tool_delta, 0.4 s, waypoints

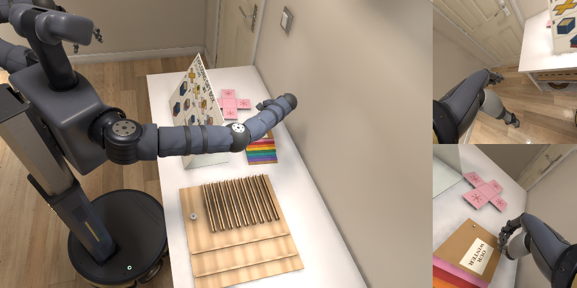R 280 926 904, 0 100 0, -19 0 98, 15, tips 15 30 124, 24 58 125, 6 62 125, -10 43 56, -22 42 51. L -501 720 1096, 0 100 0, -66 0 -75, 96, tips 15 12 123, 21 -106 124, 4 -106 125, -13 -107 122, -28 -104 102. Base. Camera 1002, 5 78 63, 100 -6 0

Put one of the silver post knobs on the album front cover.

R499500511500500500485t501511497i499494498m500494498r499500500l501500500 L500500500 B500500500
